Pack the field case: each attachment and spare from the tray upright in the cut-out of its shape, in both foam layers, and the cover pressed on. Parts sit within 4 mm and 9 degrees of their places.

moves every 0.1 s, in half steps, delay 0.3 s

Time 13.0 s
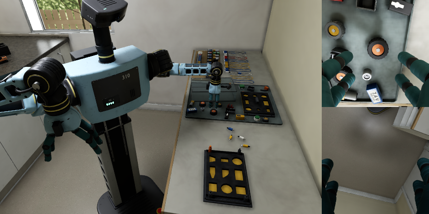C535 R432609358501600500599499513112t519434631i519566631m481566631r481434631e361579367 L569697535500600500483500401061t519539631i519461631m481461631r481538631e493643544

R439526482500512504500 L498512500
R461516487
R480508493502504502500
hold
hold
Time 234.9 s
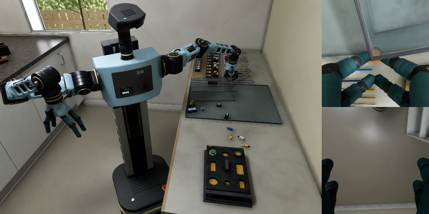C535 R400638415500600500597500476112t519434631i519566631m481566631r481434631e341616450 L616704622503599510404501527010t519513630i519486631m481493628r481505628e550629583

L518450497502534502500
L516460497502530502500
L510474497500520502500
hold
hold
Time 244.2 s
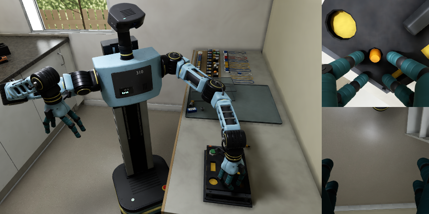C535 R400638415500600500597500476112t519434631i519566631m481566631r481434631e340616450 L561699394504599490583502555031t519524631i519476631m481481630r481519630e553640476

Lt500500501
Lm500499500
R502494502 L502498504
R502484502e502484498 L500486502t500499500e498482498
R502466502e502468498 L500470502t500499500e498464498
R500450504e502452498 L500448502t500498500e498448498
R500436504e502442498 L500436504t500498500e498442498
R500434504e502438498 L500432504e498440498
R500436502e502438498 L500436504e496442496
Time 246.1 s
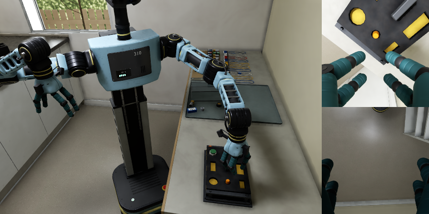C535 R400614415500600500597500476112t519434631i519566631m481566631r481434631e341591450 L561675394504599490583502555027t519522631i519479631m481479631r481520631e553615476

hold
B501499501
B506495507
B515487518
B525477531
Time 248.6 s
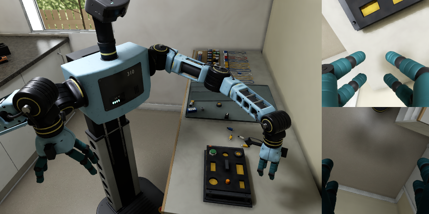C535 R433614345500600500599500515112t519434631i519566631m481566631r481434631e365591356 L590675387508599493556502583027t519522631i519479631m481479631r481520631e552615460

hold
hold
L499500516500504500500
L498502532500508500500
L496504554502514500500
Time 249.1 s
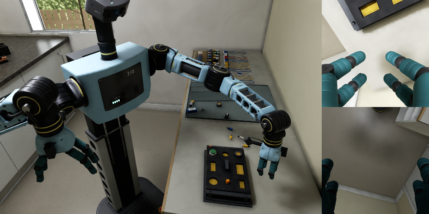C535 R433613346500600500599500515112t519434631i519566631m481566631r481434631e365591356 L590674388508599492556502583027t519522631i519479631m481479631r481520631e552615461

L495508570502520500500
L494510592504528500500
L495514610504532500500
L496514620506536500500
L496514626506538500500
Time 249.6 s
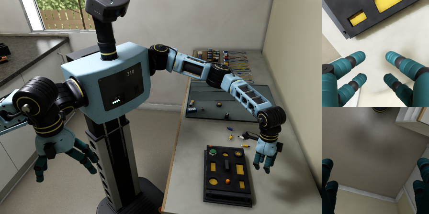C535 R433613346500600500599500515112t519434631i519566631m481566631r481434631e365591356 L590675397508599493563501577027t519522631i519479631m481479631r481520631e555616469

L496514626506538502500
L494516626506538502500
L496516626506538502500
L496516628506540502500
L498516628504540502500
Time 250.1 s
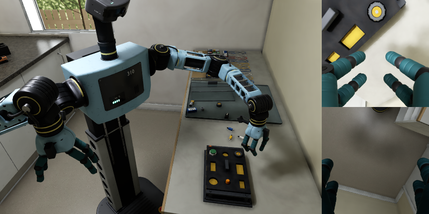C535 R433613346500600500599500515112t519434631i519566631m481566631r481434631e365591356 L589679422506600494582498557027t519522631i519479631m481479631r481521631e559616495

L496518628504540502500
L496516626504538502500
L494514624506538502500
L496514624506538502500
L496516624504540500500
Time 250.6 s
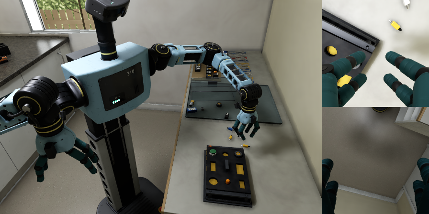C535 R433613346500600500599500515112t519434631i519566631m481566631r481434631e365591356 L588683450504600495595497530027t519522631i519479631m481479631r481521631e554611518

L494516624504540500500
L490514626504538502500
L490516626504538502500
L492516626504538502500
L494516626504538502500e457468537
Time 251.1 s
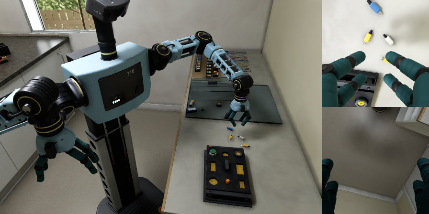C535 R433613346500600500599500515112t519434631i519566631m481566631r481434631e365591355 L587686477503600497600497501027t519522631i519479631m481479631r481521631e545603535

L494516624504538502500
L494520616502536502500
L495526604502532500500
L497540580502526500500
L498550554502518500500
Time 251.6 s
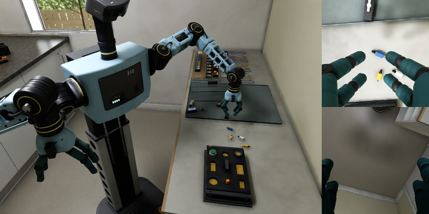C535 R433613346500600500599500515112t519434631i519566631m481566631r481434631e365591355 L586690504500600499596499472027t519522631i519479631m481479631r481521631e535594544

L496554528
L497548512
L496536504
L498524502
L496512502
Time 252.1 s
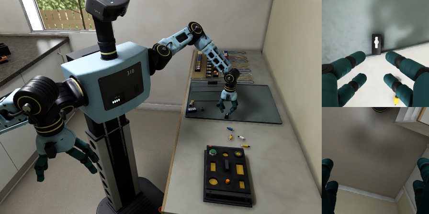C535 R433613346500600500599500515112t519434631i519566631m481566631r481434631e365591355 L585700518499600500590500457027t519521631i519479631m481479631r481521631e534594545

L498504500
hold
hold
hold
hold
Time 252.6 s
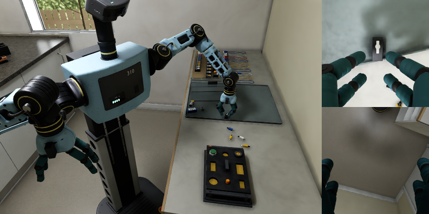C535 R433613346500600500599500515112t519434631i519566631m481566631r481434631e365591355 L585704519500600500591500458027t519521631i519479631m481479631r481521631e536596543

hold
hold
L496498500
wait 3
L500504500
L502508498
L502514498500498498500
L502518498
L500520500
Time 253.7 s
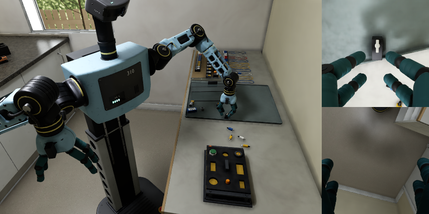C535 R433613346500600500599500515112t519434631i519566631m481566631r481434631e365591355 L585705518500600500591500458027t519521631i519479631m481479631r481521631e536596543

L500518500
L498516500
L498514502
L498512502
L498510502
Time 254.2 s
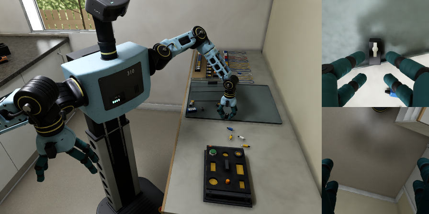C535 R433613346500600500599500515112t519434631i519566631m481566631r481434631e365591355 L586709518500600500591500458027t519521631i519479631m481479631r481521631e538598542

hold
hold
hold
Lt500494499i500505500m500504500r500495500
Lr500491500
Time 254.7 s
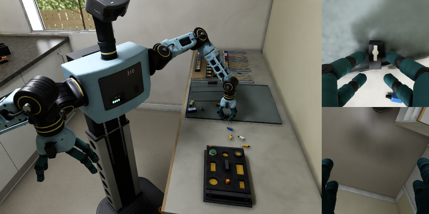C535 R433613346500600500599500515112t519434631i519566631m481566631r481434631e365591355 L586711518500600500591500458027t519521631i519479631m481479631r481521631e539600541

Lt500494500i500505500m500504500r500496500
Lt500496500i500505500m500504500r500496500
Lt500496500i500505500m500504500r500497500
Lt500501500i500500499m500504500
Lt500499500i500502499m500501500r500499500
Lt500494497i500510496m500507497r500494497
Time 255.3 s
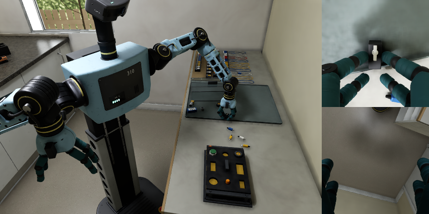C535 R433613346500600500599500515112t519434631i519566631m481566631r481434631e365591355 L586711518500600500591500458016t519515631i519483631m481484631r481515631e539600541

Lt500488496i500517494m500513494r500487494
Lt500486494i500521491m500517492r500483492
Lm500512494r500487494
hold
L498496500
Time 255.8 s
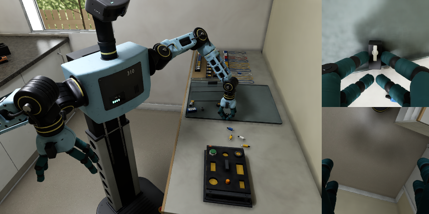C535 R433613346500600500599500515112t519434631i519566631m481566631r481434631e365591355 L586711518500600500591500458013t519514631i519485631m481491629r481508629e539600541

L500486500
L500470500
L498450500
L498432500
L497414492e464470526
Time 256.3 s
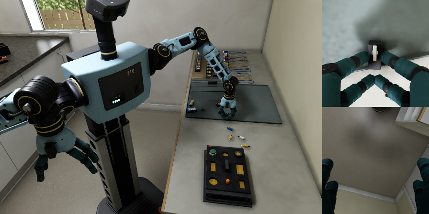C535 R433613346500600500599500515112t519434631i519566631m481566631r481434631e365591355 L586710518501600500591500458012t519513630i519485631m481493628r481505627e539599541

L495404480500498500500
L491416447500496500500
L489436417500494502500
L489464391500494502500
L488482379500492502500
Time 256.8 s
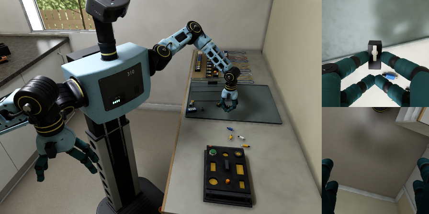C535 R433613346500600500599500515112t519434631i519566631m481566631r481434631e365591355 L586694516501600500591499459012t519513630i519485631m481493628r481505627e533593546

L484494375500492500500
L482498375500492500500
L482498375500494500500
L484496373498492500500
L486496371498492500500
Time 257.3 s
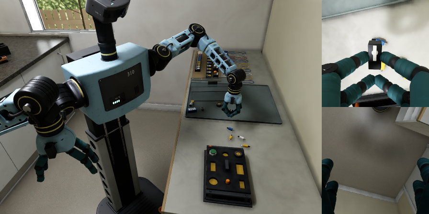C535 R434613346500600500599500515112t519434631i519566631m481566631r481434631e365591355 L583687491501600501593500464012t519513630i519485631m481493628r481505627e537596542

L486496371498492500500e551548427
L486498373498494500500
L484498377500494500500
L484498377500492500500
L482496375498492500500
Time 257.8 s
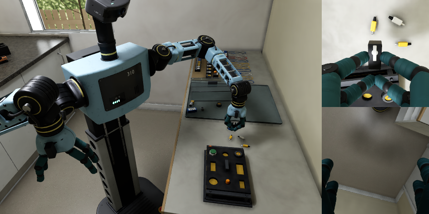C535 R433613346500600500599500515112t519434631i519566631m481566631r481434631e365591355 L580687463500600501595500470012t519513630i519485631m481493628r481505627e548607530

L484496373498492498500
L484498375498492498500
L484498377498492498500
L482498377498492500500
L484496375498494498500
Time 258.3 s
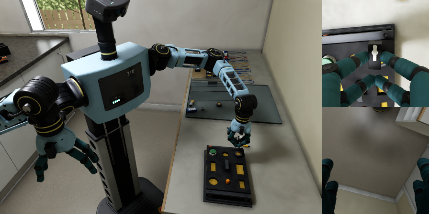C535 R433613346500600500599500515112t519434631i519566631m481566631r481434631e365591355 L578687435500600501597501475012t519513630i519485631m481493628r481505627e556616510

L486496375500494498500
L488496381500492498500
L487500393
L488508409498494498500
L491518427
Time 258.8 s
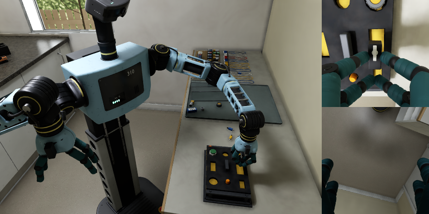C535 R433613346500600500599500515112t519434631i519566631m481566631r481434631e365591356 L575686407499600501598501481012t519513630i519485631m481493628r481505627e557622484

L495532456498496498500
L499540480
L500538498
L500528504
L500514504
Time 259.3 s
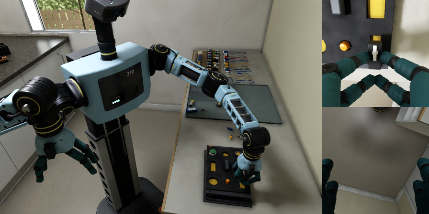C535 R433614345500600500599500515112t519434631i519566631m481566631r481434631e365591356 L572690390500600502599501485012t519513630i519485631m481493628r481505627e550623462

L500506504
hold
hold
hold
hold
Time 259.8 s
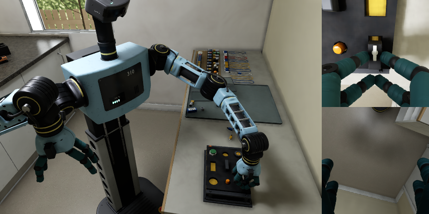C535 R433613346500600500599500515112t519434631i519566631m481566631r481434631e365591356 L572695390500600501599500485012t519513630i519485631m481493628r481505627e549625461

hold
L502498504
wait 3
L500504504498502500500
L498508506498502502500
L498512506498502502500
L498514504498502502500
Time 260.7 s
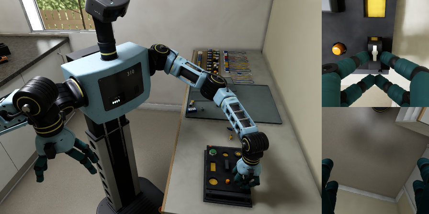C535 R433613346500600500599500515112t519434631i519566631m481566631r481434631e365591356 L573695390500600501599500485012t519513630i519485631m481493628r481505627e549625461

L500512502
L500510502
L500508502
L500508504
hold
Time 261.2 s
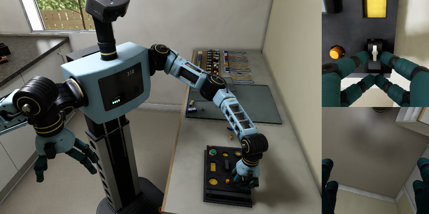C535 R433613346500600500599500515112t519434631i519566631m481566631r481434631e365591356 L573698390499600500599501483012t519513630i519485631m481493628r481505627e549626461

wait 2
Lt500491497i500516494m500507497r500493497
Lt500497499i500506498m500502499r500498499
Lt500501500i500499500m500499500r500501500
Lt500503500i500497500m500497500r500503500
Lt500505500i500495500m500495500r500505500
Lt500507500i500494500m500491502r500511502
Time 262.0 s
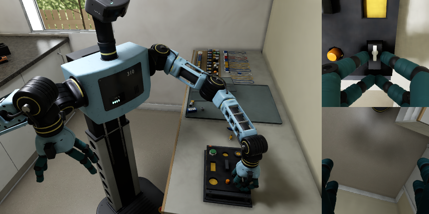C535 R433613346500600500599500515112t519434631i519566631m481566631r481434631e365591356 L573699390499600500599501483013t519514631i519484631m481493628r481506628e548627461

Li500496500m500490503r500512503
Li500498500m500491503
Lr500507502
Lm500496501
hold
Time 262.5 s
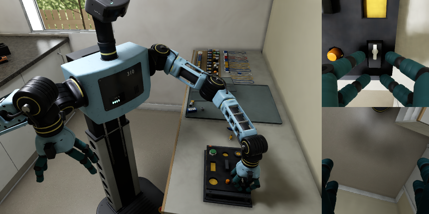C535 R433613346500600500599500515112t519434631i519566631m481566631r481434631e365591356 L573699390499600500599501483027t519521631i519478631m481484630r481516630e548627461

hold
L498486502
L498472502
L500452506
L499440516
L501444548
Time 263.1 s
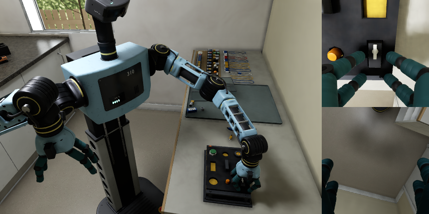C535 R433613346500600500599500515112t519434631i519566631m481566631r481434631e365591356 L573699390499600500599501483028t519522631i519478631m481479631r481521631e548626461

L505458580
L509480609
L510496621
L510504627
L510504627e510480615
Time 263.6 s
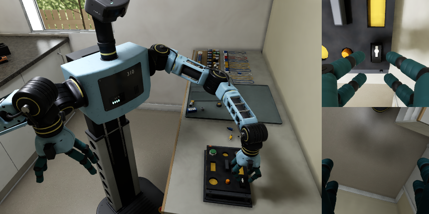C535 R433614345500600500599500515112t519434631i519566631m481566631r481434631e365591356 L573688396500600499599500483028t519522631i519478631m481479631r481521631e554623471

L510506629
L510506629
L507506631502502502500
L507506631
L508506629
